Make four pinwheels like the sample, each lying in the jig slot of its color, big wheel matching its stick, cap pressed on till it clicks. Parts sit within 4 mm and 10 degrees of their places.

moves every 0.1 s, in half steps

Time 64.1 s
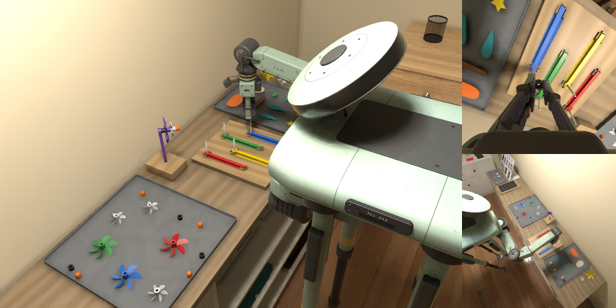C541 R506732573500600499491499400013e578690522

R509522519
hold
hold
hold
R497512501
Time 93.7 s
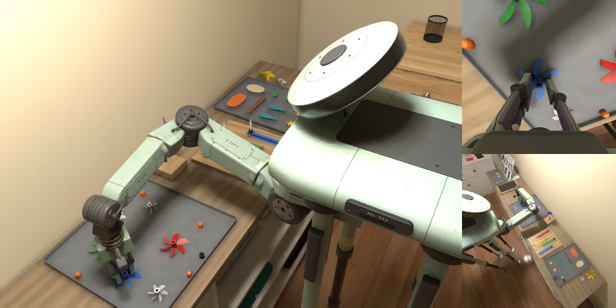C541 R414755423500600500589500546028e462689498

hold
R500500500500500500472
hold
hold
hold
hold
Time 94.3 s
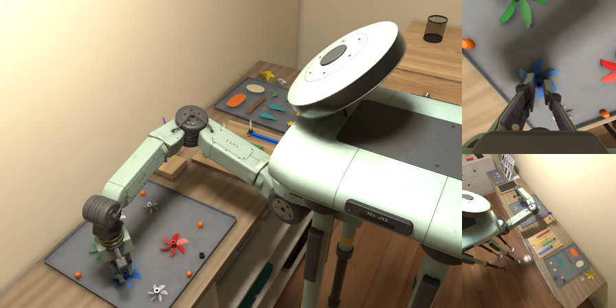C541 R414755423500600500589500546014e462689498

hold
hold
hold
hold
hold
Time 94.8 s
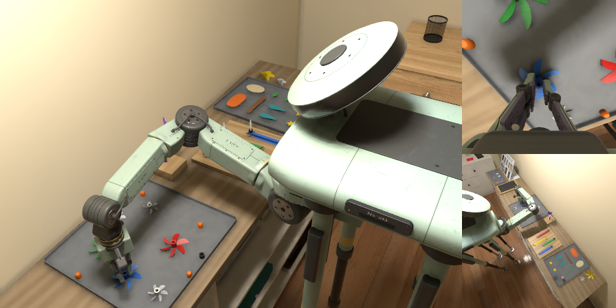C541 R414755423500600500589500546014e462689498

R506478507
R513456519
R531450543
R546458568
R555468581
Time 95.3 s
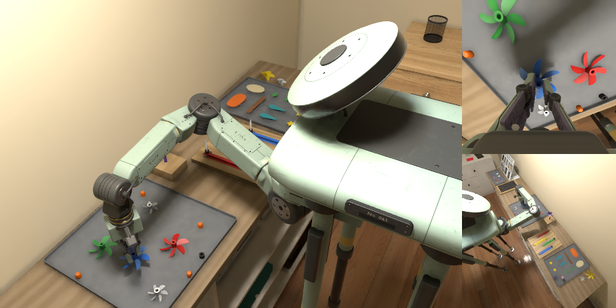C541 R421745434499600500589501546014e471685506

R558478584
R561484588
R561488586
R561490588
R562492589
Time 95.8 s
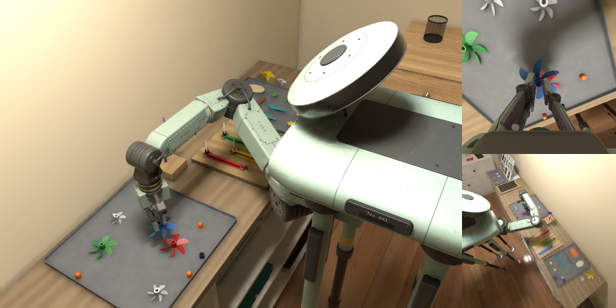C541 R436741455499600500589501546014e495685524

R561492588
R559492587
R561492588
R561492588
R561490588
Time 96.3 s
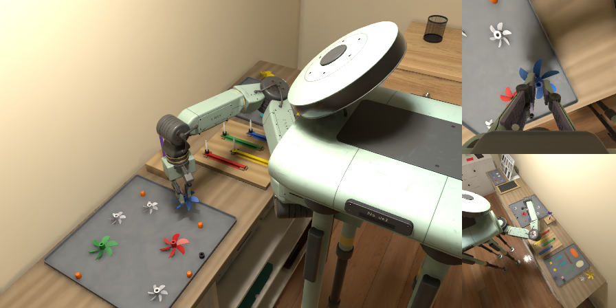C541 R454738481499600500589501546014e523690534

R561490588
R560492590e609504498
R556492588e608488486
R555490590e601490481
R554490592e596486474
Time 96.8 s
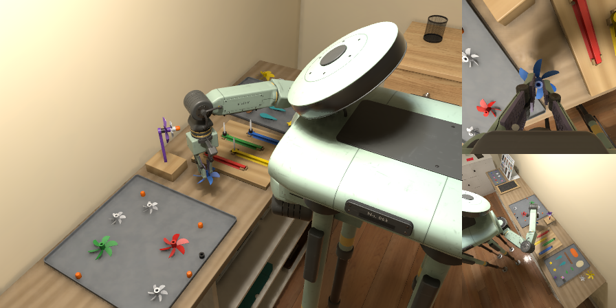C541 R470736505499600500589501546014e552692533

R554492593e583490473
R553492591e571502476
R552492593e563486470
R550490592e554482470
R549490594e541500479
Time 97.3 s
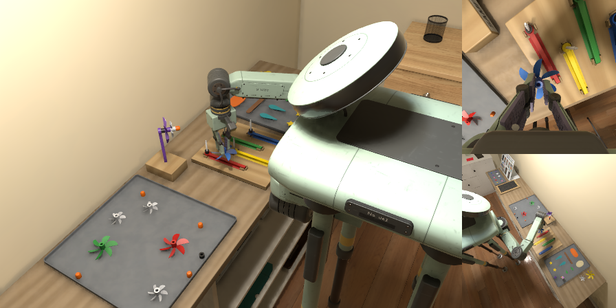C541 R484733530500600500589500546014e572689525

R548492595500500500500e534508485
R547492597e527484480
R548490595e520478481
R548490595
R546494596
